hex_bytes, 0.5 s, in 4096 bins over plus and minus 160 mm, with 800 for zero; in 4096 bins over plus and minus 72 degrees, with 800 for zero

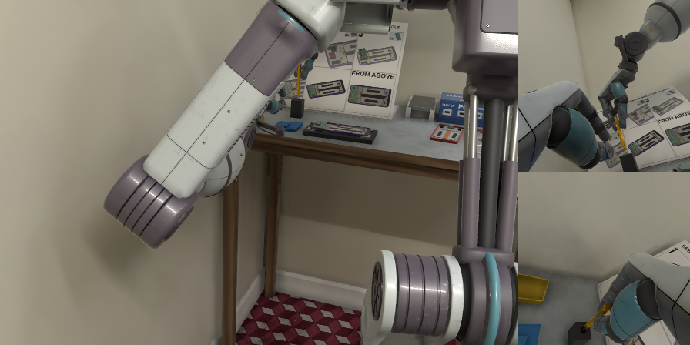R 131 301 1569, -7 100 2, -69 -6 72, 0, tips 23 44 153, 25 68 155, 9 56 78. L 70 348 1433, 44 36 82, 4 91 -42, 0, tips 22 -45 154, 25 -71 155, 9 -55 93. Base. Camera 1254, 1 37 93, 100 -3 0

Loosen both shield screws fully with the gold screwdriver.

7F77FA891800800800FFF800800800800800800800800800800800800800800800FEB800800800800800800800800800800800800
